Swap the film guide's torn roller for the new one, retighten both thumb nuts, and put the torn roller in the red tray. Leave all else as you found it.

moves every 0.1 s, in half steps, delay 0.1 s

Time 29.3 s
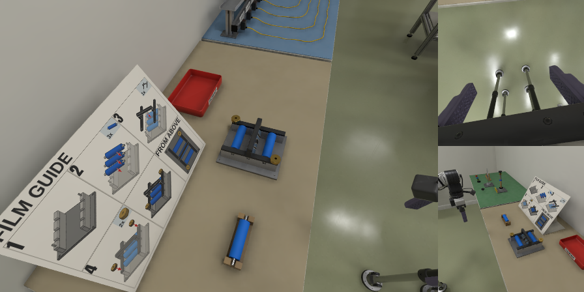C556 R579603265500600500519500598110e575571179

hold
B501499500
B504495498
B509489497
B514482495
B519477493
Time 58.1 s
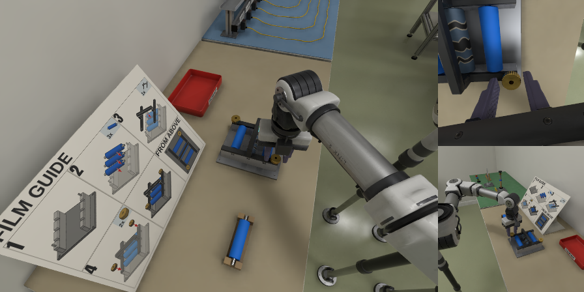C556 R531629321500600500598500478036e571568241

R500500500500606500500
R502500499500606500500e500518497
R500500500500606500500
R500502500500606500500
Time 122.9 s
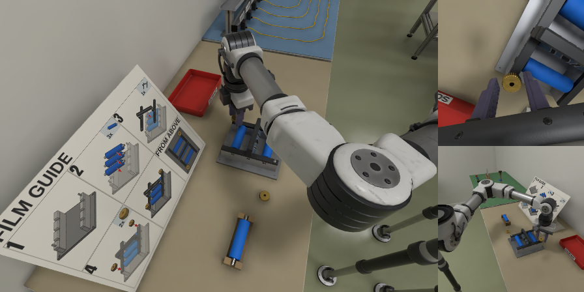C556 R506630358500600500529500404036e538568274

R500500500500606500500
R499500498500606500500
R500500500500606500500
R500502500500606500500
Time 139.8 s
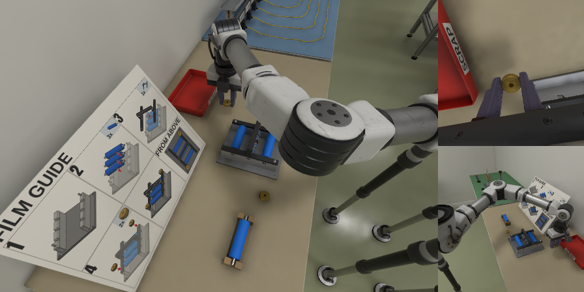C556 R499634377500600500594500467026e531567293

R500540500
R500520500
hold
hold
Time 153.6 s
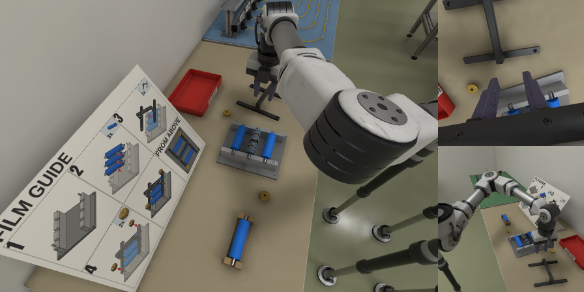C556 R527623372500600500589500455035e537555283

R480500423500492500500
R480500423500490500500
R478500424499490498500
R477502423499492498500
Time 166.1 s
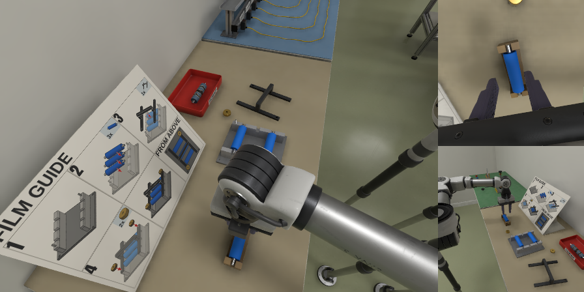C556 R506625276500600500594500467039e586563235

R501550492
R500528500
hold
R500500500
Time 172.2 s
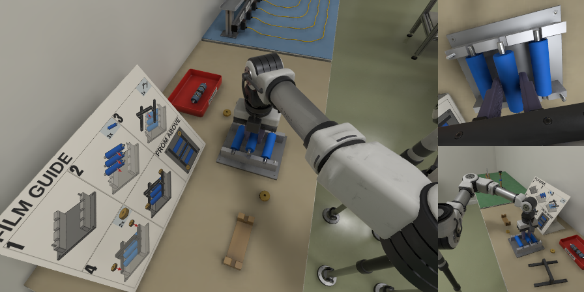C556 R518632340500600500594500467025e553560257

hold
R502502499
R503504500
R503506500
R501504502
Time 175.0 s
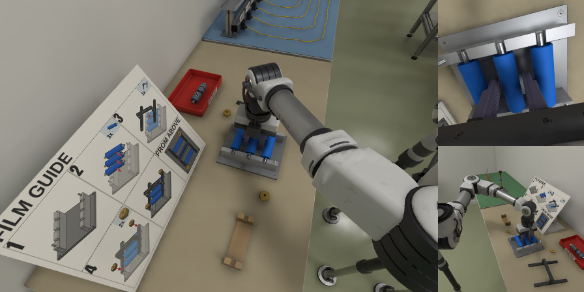C556 R518637340500600500594500467034e552563257

R500488500
R500472500
R500452500
R503442503
R505444519500502500500
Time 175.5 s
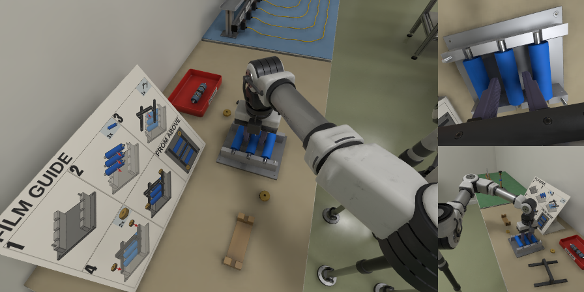C556 R518632340500600500594500467034e553560257

R511454535500504500500e485482523
R514472551499506498500e472492534
R516488560499508498500
R517498564500508500500
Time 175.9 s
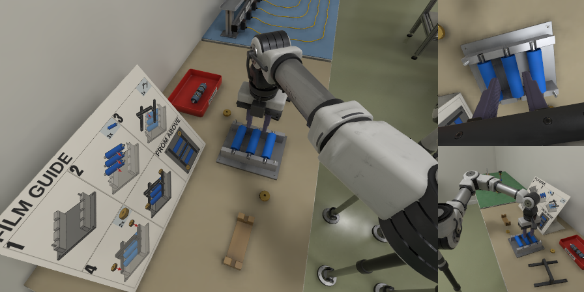C556 R520623346500600500593500465034e550556261

R517500564500508500500
R517500564500508500500
R516502565500508500500
R516502565500506500500
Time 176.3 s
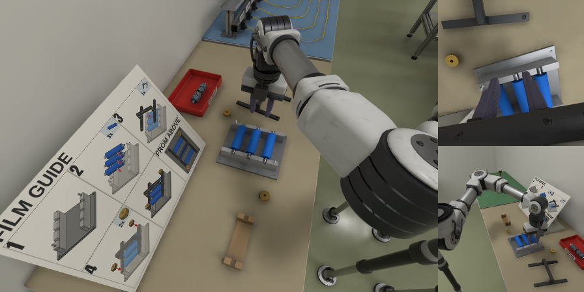C556 R524622359500600499591500459034e543555271

R517502564502508499500
R519502563503508500500
R519500563501508502500
R519498563500508500500
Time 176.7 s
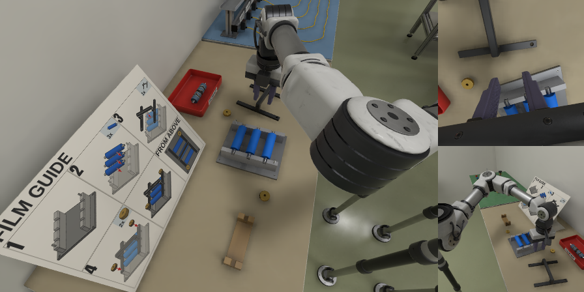C556 R527623372500600500589500454034e537555283

R520500564500508500500
R520506564500508500500e478510561
R516512560500506500500
R510532543500504500500
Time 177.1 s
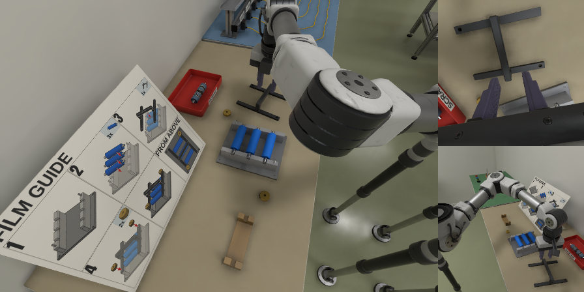C556 R531623385500600500586500449034e532555295

R506548526
R503548510
R500538503
R499522498
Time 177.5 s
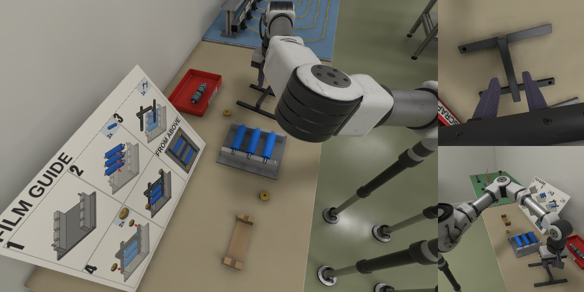C556 R533631392500600500585500448034e530559302

hold
hold
hold
R501506502500502500490
R501512502
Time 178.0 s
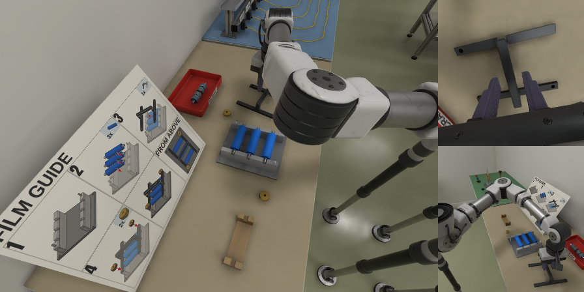C556 R533634391500600500585500448034e529560302

R501522502
R500526500
R500524500
R500518500
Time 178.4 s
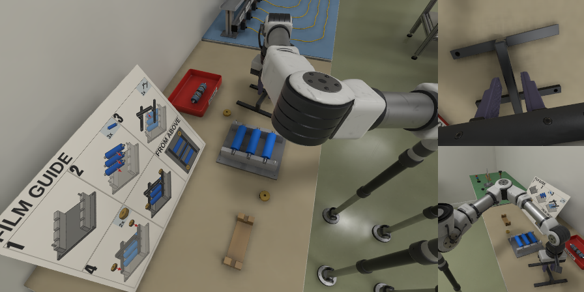C556 R533637392500600500585500447029e529562303

R500510500
hold
hold
R500500500500500500476
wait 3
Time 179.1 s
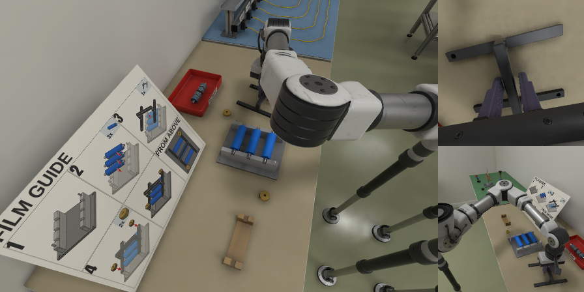C556 R533640392500600500585500447024e528563303

hold
hold
hold
hold
R498488501
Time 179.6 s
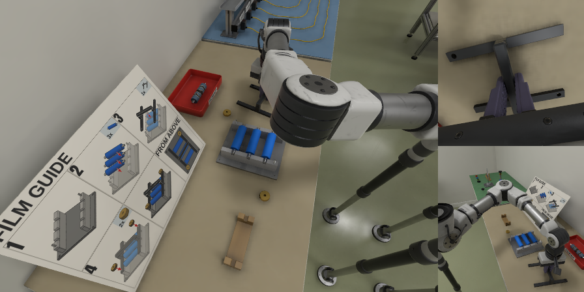C556 R533640392500600500585500447013e528563303

R500472503
R500450503
R500436500
R499430498
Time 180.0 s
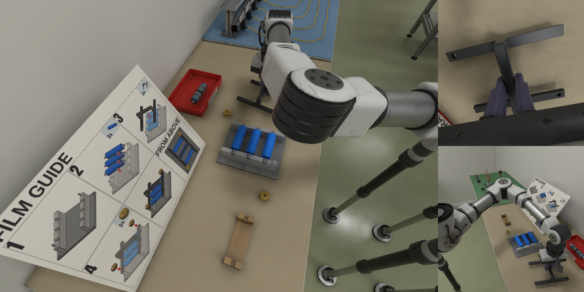C556 R533633392500600500585500447013e529561303

R499434496
R496446480500498500500
R489460462500496500500e514488457
R485478445500494500500
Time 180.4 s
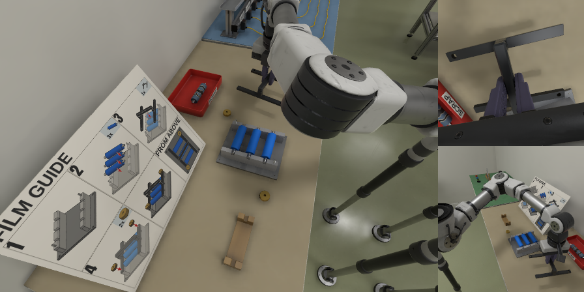C556 R532621389500600500585500448013e531554301

R484490438500492500500
R481496435500492500500
R481498435500492500500
R481498435500492500500
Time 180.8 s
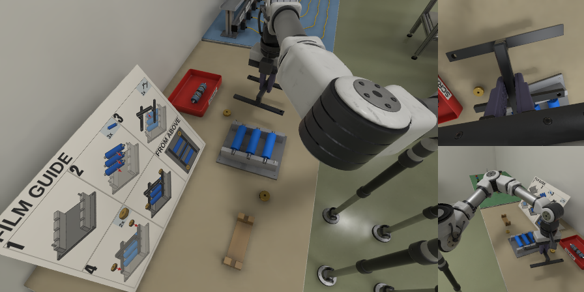C556 R529619377500600500588500452013e535553288

R483498436499492498500
R483500436499492498500
R483502436500492500500
R483504436500492500500
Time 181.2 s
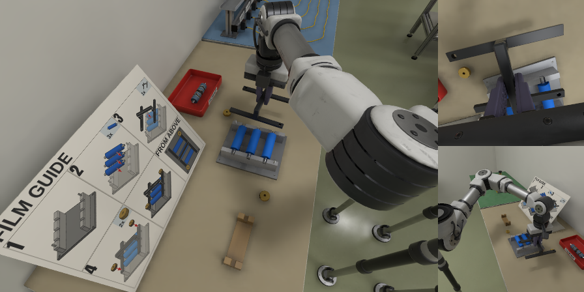C556 R525619364500600500591500458013e541553276

R481502437500492500500e530510449
R481502437500492500500e531510450
R481500435500492500500e536508449
R483502433498492501500
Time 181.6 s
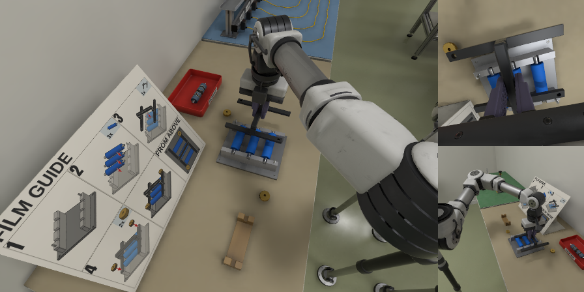C556 R521620351500600501593500463013e547555265

R485508439498494501500
R492518460500496500500
R497524481
R499518496
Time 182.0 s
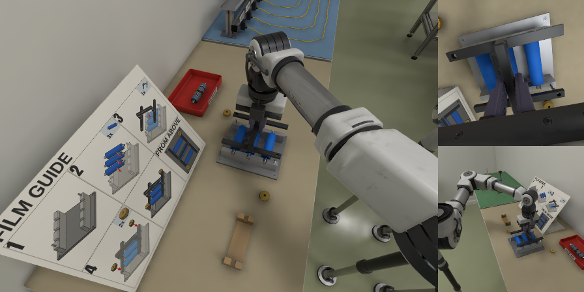C556 R519622340500600501594500466013e554556257

R500506500
hold
hold
R498502501
R496504501
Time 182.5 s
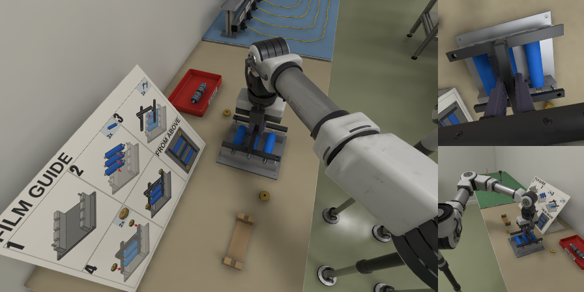C556 R519624340500600500594500466013e554557257

hold
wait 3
R500500500
R500504500
R500506500
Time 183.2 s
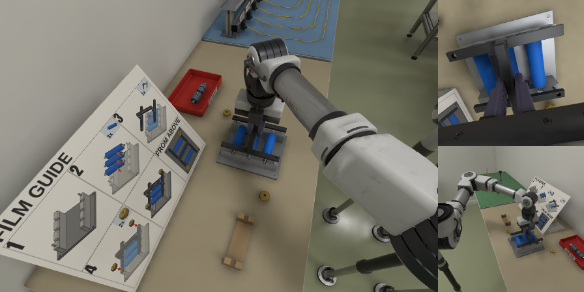C556 R518625340500600500594500466013e553558257

R500506500
R500506500
R500506500
R500506500
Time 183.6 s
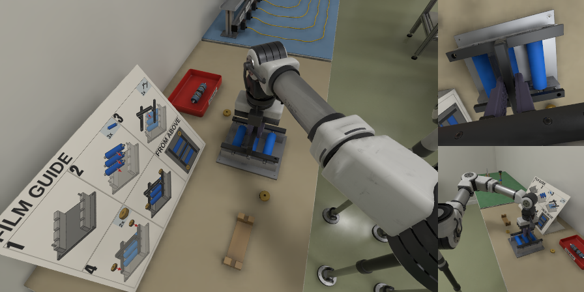C556 R518626340500600500594500466013e553558257

R500506500
R500506500
R500506500
R500506500
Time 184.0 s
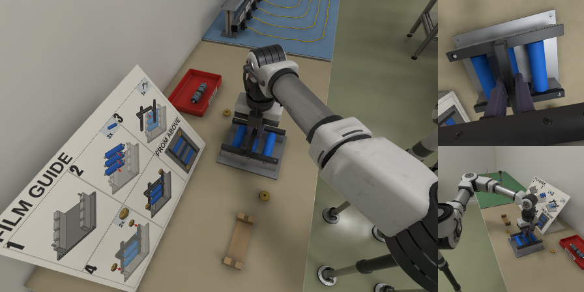C556 R518628340500600500594500466013e553559257

R500506500
R500504500
hold
hold
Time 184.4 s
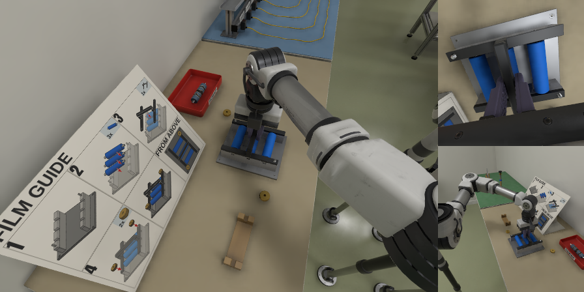C556 R518629340500600500594500466013e553560257

R499500498500500500527
hold
R500500500
hold
hold
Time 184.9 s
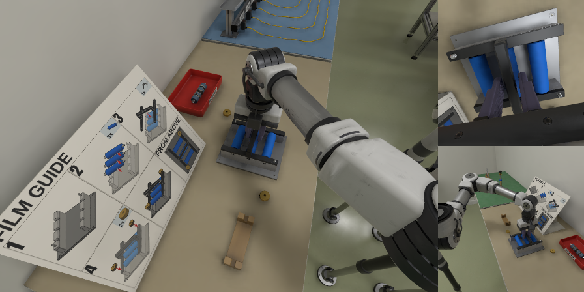C556 R518629340500600500594500466030e553560257

hold
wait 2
R500488500
R498472501
R498454504500498500500
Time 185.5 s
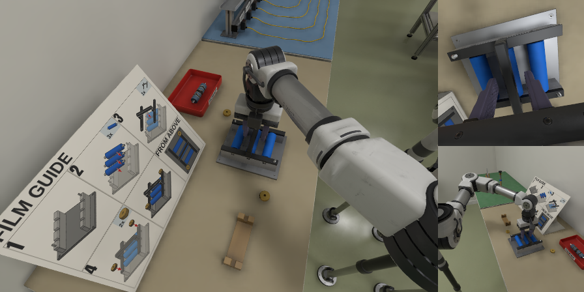C556 R518627340500600500594500466040e553559257

R496448511
R488460529500496500500
R476478546500494500500
R470492557500494500500
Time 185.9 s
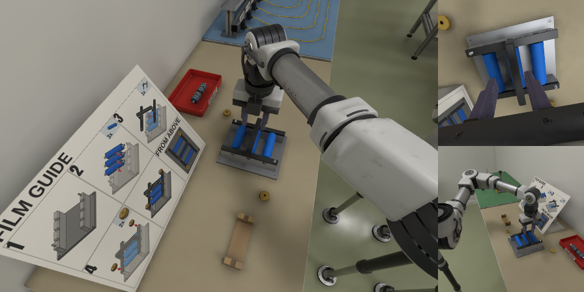C556 R516619344500600500595500468040e552555259

R468500558500494500500
R470504557500492500500e460508552
R468504555500492500500
R467504557500494500500
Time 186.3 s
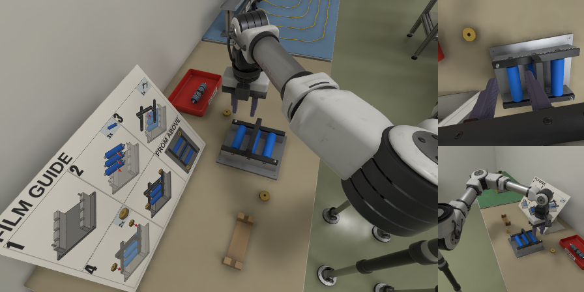C556 R510619356500600500596500473040e544554270

R468504558500494500500
R469504560501492502500
R471506559501492502500
R471514553501494502500
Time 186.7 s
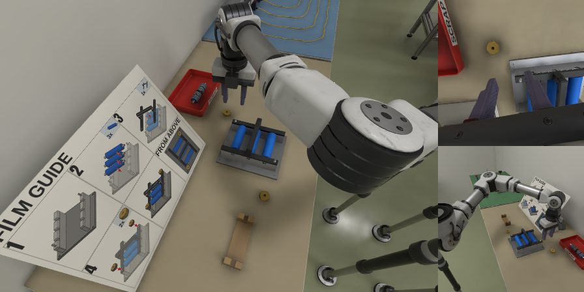C556 R503619368500600500598500478040e537555282

R473524549500494500500
R480540532
R490554516
R497562503
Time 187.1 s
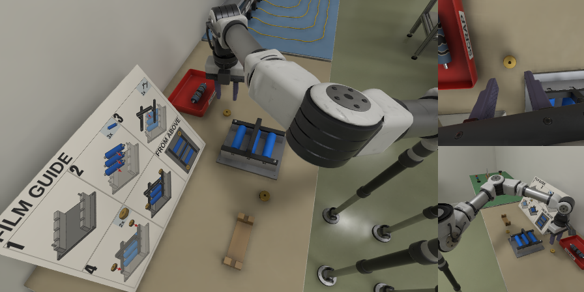C556 R499626376501600500598499481040e532558292

R501562502
R503554500
R502538499
R502520499
